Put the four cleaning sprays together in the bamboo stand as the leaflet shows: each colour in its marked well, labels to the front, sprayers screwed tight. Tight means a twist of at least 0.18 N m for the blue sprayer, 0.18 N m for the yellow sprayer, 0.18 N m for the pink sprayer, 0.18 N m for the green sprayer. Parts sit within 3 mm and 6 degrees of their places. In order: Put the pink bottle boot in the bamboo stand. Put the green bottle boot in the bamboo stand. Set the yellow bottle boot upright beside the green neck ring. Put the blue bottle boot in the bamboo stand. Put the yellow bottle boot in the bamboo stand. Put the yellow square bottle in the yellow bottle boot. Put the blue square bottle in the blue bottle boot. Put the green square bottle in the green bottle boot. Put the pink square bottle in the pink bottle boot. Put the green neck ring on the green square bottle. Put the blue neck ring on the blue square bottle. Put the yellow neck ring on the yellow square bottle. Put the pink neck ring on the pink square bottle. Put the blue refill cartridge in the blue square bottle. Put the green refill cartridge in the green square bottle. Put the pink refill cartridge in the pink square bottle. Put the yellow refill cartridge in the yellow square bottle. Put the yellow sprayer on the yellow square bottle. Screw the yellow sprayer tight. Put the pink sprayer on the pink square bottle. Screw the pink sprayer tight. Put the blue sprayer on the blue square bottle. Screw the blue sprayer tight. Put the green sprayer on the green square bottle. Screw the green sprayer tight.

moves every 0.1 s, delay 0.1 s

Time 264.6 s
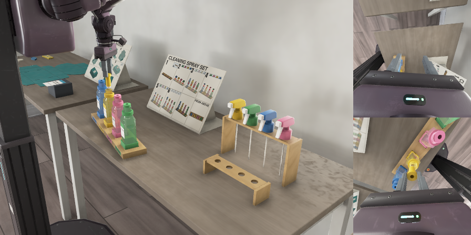C523 R427609613500600500470500405027e477508569 L409589698500600499588501547058e339501681

R500500498
R501500497
hold
hold
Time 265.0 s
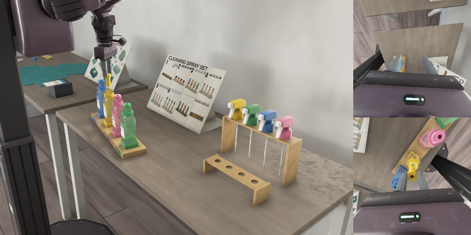C523 R427609613500600500470500405027e477508569 L409589698500600499588501547058e339501681

hold
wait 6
R500501496
R500503495
R500506496
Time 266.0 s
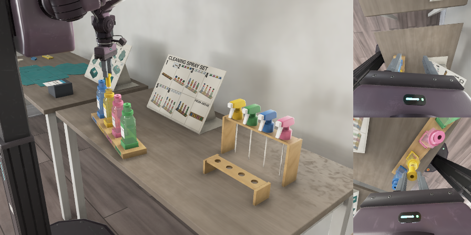C523 R427609612500600500470500405027e478509569 L409589698500600499588501547058e339501681

R500509497
R500515498
R499520499
R499522499
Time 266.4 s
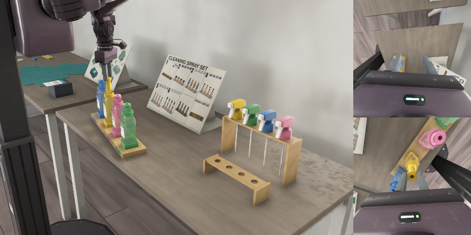C523 R427614611500600500470500405027e478511569 L409589698500600499588501547058e339501681

R500521498
R500515498
R500507498
hold
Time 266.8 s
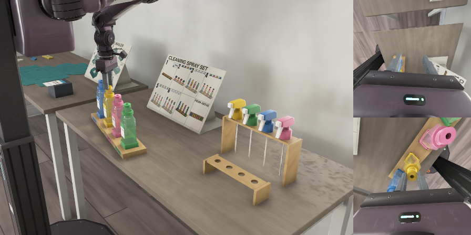C523 R427623612500600500470500405027e477517571 L409589698500600499588501547058e339501681

hold
hold
R500499499500500500523
hold
hold
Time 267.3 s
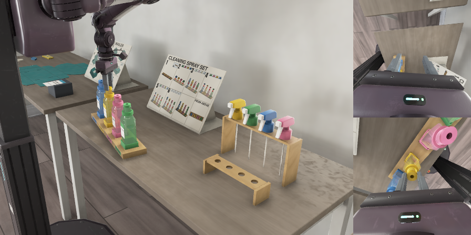C523 R427623611500600500470500405027e477517571 L409589698500600499588501547058e339501681

hold
hold
hold
R500497498
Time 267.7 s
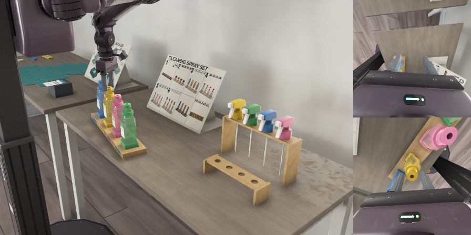C523 R427623611500600500470500405050e477517571 L409589698500600499588501547058e339501681

R501486498
R504475497500499500500
R517474490500496500500e511480481
R532479483500493500500e517479469
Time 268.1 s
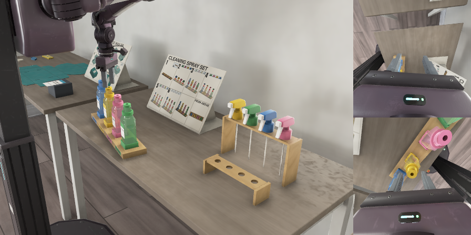C523 R429616611500600500471500404050e480511567 L409589698500600499588501547058e339501681

R542487480500491500500e520484462
R546495478500490500500e518489461
R546498477500490500500
R546499477500490500500
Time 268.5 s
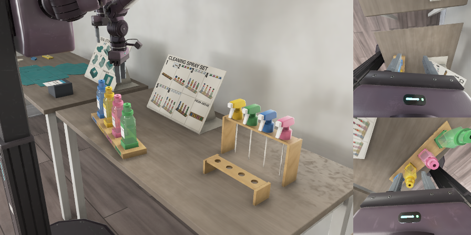C523 R448611602500600500485500401050e488505548 L409589698500600499588501547058e339501681

R546499477500490500500
R547498477500490500500
R547498477500490499500e504494465
R547499477500490499500e503500467
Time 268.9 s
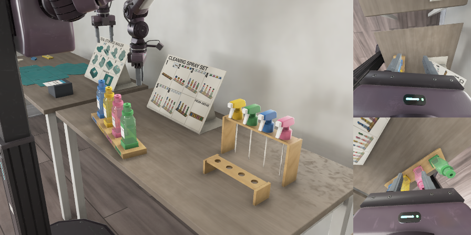C523 R469611593499600500500500400050e492503530 L409589698500600499588501547058e339501681

R547499478500490500500e504510466
R546499477500490500500e503514468
R546499477500490499500e501511473
R547499477500490499500e499506479
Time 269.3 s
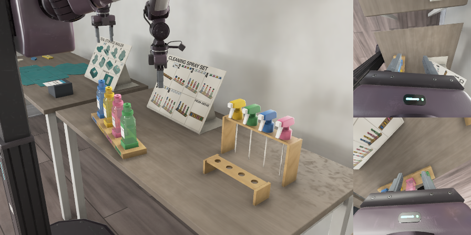C523 R490611583499600500516500401050e493508515 L409589698500600499588501547058e339501681

R547498478500490500500e499508482
R546497478500490500500e499507485
R546499477500490499500
R546499478500490499500
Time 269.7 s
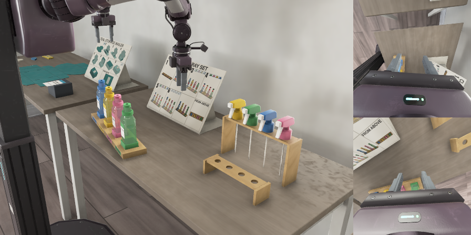C523 R511610573499600500531501405050e492510507 L409589698500600499588501547058e339501681

R546498478500490500500e501506499
R546498478500490500500e502507503
R546499478500490499500
R547498479500489499500
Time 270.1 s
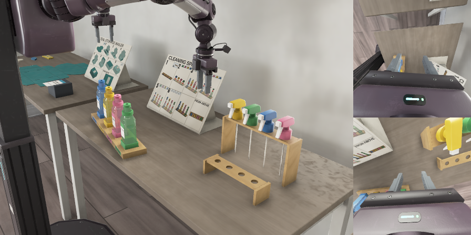C523 R532610564499600500545501411050e493512508 L409589698500600500588500547058e339501681

R546499478500489499500e505509520
R544499479500490499500
R536499482500492499500
R527498487500494499500
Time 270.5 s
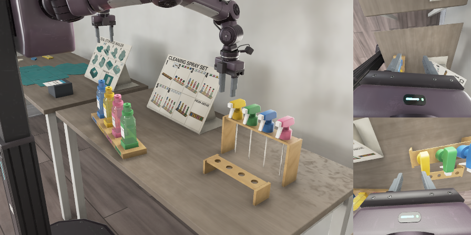C523 R553610555499600501558501419050e494515516 L409589698500600500588501547058e339501681

R516499492500496499500
R506499495e501510512
R501499497
hold
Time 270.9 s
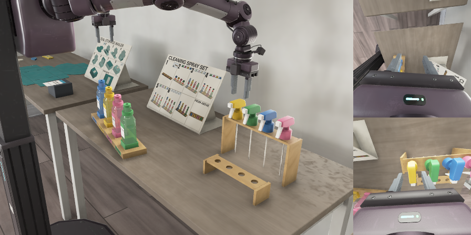C523 R560610552500600501562501422050e495518519 L409589698500600500588501547058e339501681

hold
hold
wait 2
R497498500
hold
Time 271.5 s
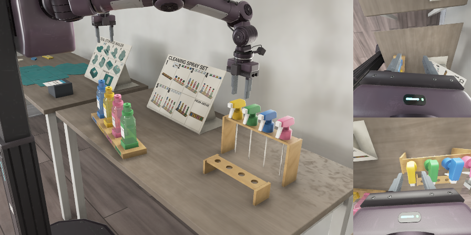C523 R560610552500600501562500422050e495518519 L409589698500600499588501547058e339501681

R497499500
hold
hold
hold
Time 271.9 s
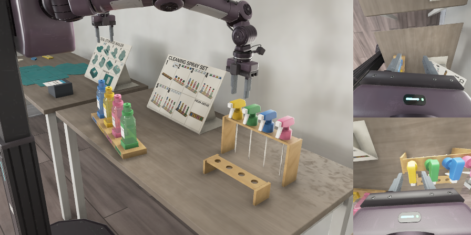C523 R560610552500600501562500422050e495518519 L409589698500600500588501547058e339501681

R497506499499500500500
R496514500
R496520500
R498523499
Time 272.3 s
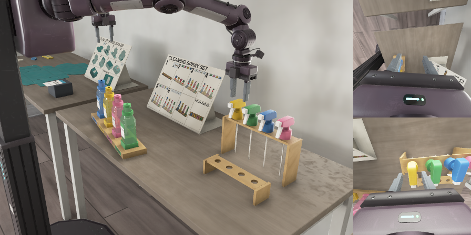C523 R559614552500600500562500422050e495519520 L409589698500600500588501547058e339501681

R498517499
R498507499e501511507
R498501499e501508506
Re501505506
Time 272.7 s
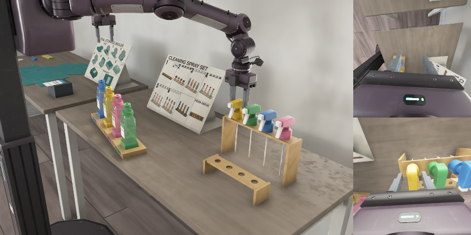C523 R559620552500600500562500422050e495524521 L409589698500600500588500547058e339500681

hold
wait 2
R498499500500499500460
R498499500500499500460
R498498499500500500460
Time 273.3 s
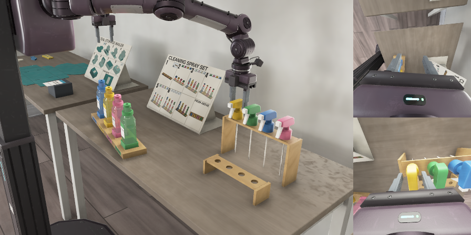C523 R559621552500600500563500422050e495525522 L409589698500600500588501547058e339500681

hold
R498499499500500500460
hold
hold
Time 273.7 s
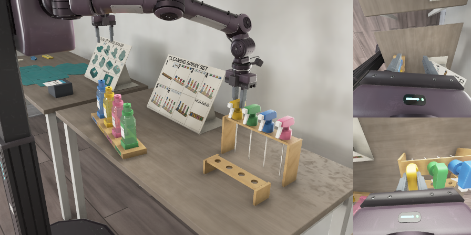C523 R559620552500600500563500422024e495525522 L409589698500600500588501547058e339500681

hold
R498490499
R498473499
R498456499
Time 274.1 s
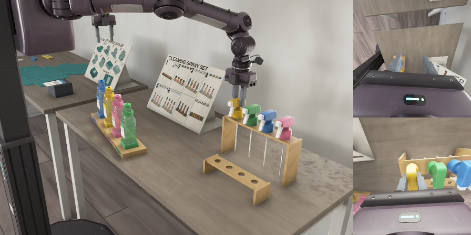C523 R559617552500600500563500422023e495524521 L409589698500600499588501547058e339500681

R497444499
R497438500
R497437499
R494444502500498500500
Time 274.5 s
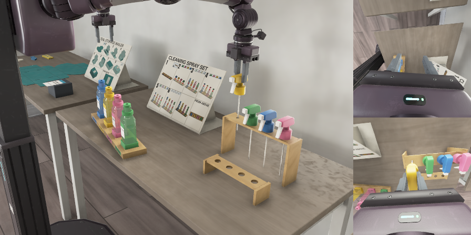C523 R559592552500600500563500422023e494513517 L409589698500600500588501547058e339500681

R487457505500493500500
R474472510499484500500e491473495
R459485516499475500500e491480485
R449492521500468501500e492489481
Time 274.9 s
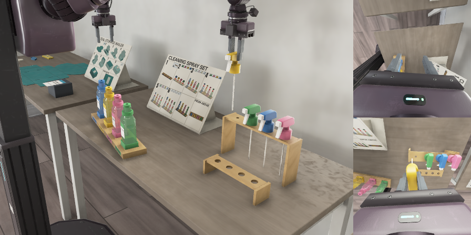C523 R548576557501600499580499439023e490498511 L409589698499600499588501547058e339501681

R446494523501465501500e492487486
R445496524500464501500e492486492
R445496525500464501500e495489497
R445497525500465501500e497492501
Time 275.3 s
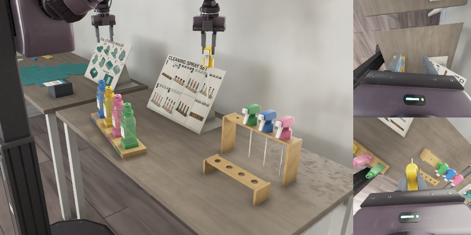C523 R527574566501600499599499483023e486494506 L409589698500600499588501547058e339501681

R446497525500464501500e497492505
R446496525501464500500e498492509
R445496525501464501500e498491513
R445496525500464501500e498489518
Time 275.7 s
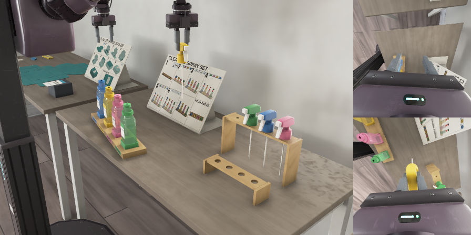C523 R504572577501600500593499537023e485490506 L409589698500600499588501547058e339501681

R445496525500464501500e498488523
R445496526501464501500
R445496525501464501500
R445496525500464501500
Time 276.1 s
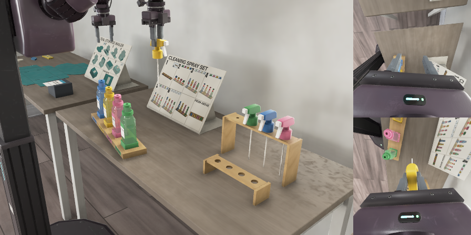C523 R477571589501600500553500585023e483483517 L409589698500600499588501547058e339501681

R445496525500464501500
R445496525501464501500e488486538
R445496525501464501500
R446496524500464501500
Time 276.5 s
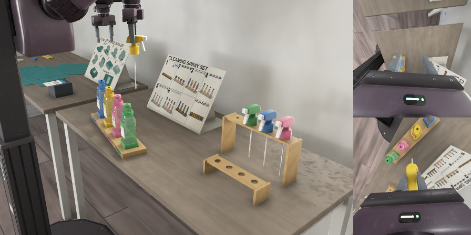C523 R452569601501600500500500600023e477477533 L409589698500600499588501547058e339501681

R446498524500465501500
R450500522501468501500
R460502517501474501500
R473502511501482500500
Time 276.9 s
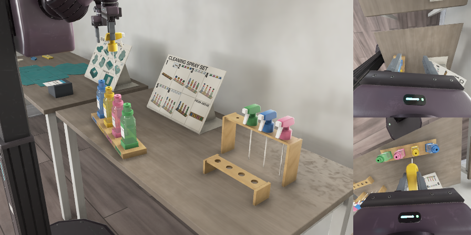C523 R431569611500600500453500588023e469474549 L409589698500600499588501547058e339501681

R485502505500489500500
R493501501500495501500
hold
hold
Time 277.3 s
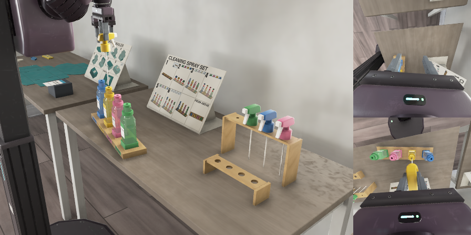C523 R427570612500600500444500583023e467474553 L409589698500600499588501547058e339501681

hold
hold
hold
hold
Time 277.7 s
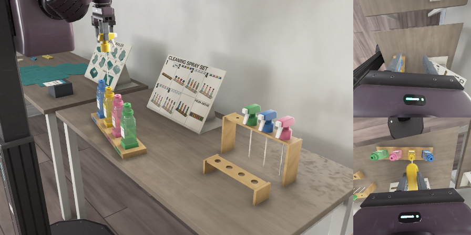C523 R427570612500600500444500583023e467474553 L409589698500600499588501547058e339501681

R501500497
hold
hold
hold
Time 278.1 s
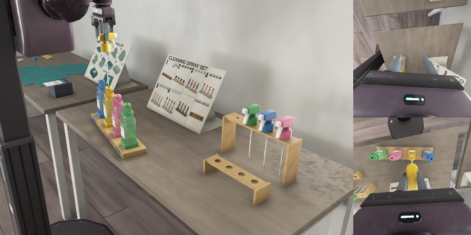C523 R427570612500600500444500583023e467474553 L409589698500600499588501547058e339501681

hold
hold
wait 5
R500500496501500500500
R500501495
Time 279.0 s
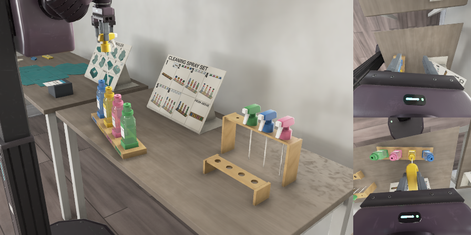C523 R427570612500600500444500583023e467474552 L409589698500600499588501547058e339501681

R500503496
R500505498
R500509498
R500513498
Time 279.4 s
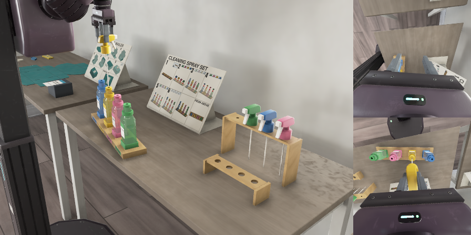C523 R427573611500600500444499583023e468475553 L409589698500600499588501547058e339501681

R500525498500499500500
R499536498500498500500
R499541499501497500500e501517520
R500541499501496500500
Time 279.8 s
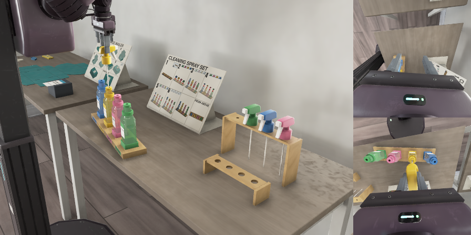C523 R427585611500600500443500582023e469479558 L409589698500600499588501547058e339501681

R500540498501496500500
R500539498501497500500
R500532498
R500524498
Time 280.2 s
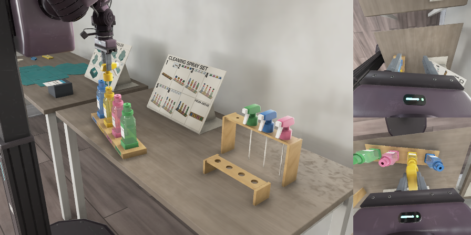C523 R427604611499600501438499579023e469488566 L409589698500600499588501547058e339501681

R500514498
R500507498
hold
hold
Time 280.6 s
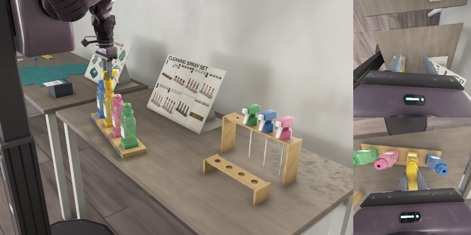C523 R427609611499600501438499579023e470493570 L409589698500600499588501547058e339501681

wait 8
R499500499
R499501499
R499503499
R499505498
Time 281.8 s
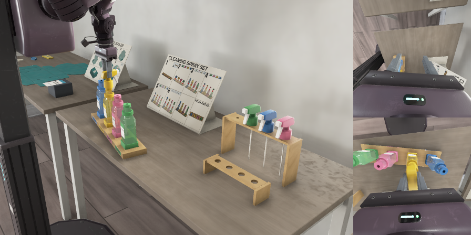C523 R427610611499600501438499579023e469493570 L409589698500600499588501547058e339501681

R500506498
R500506499
R499506498
R499506498
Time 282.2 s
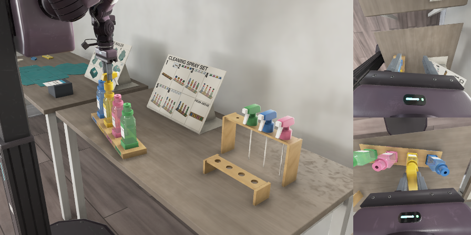C523 R427612611499600501438499579023e469495571 L409589698500600499588501547058e339501681

R500504499
R500502499
R500501498500500500500
R500501498
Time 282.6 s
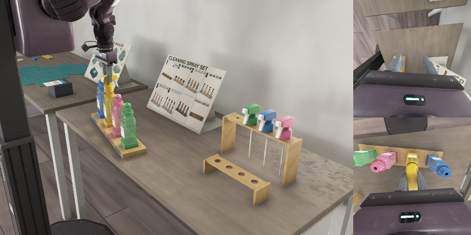C523 R427614611500600501438499579023e469496572 L409589698500600499588501547058e339501681

hold
hold
R500501498500522500500
R500501498500543500500
R500501498500550500500
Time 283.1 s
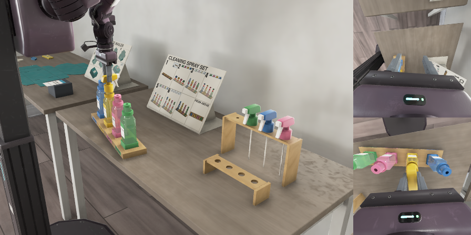C523 R427614611500600501450499586023e470497572 L409589698500600499588500547058e339501681

R501501498500551500500
R501501498500552500500
R500501498500552500500e506515499
R500501498500551500500
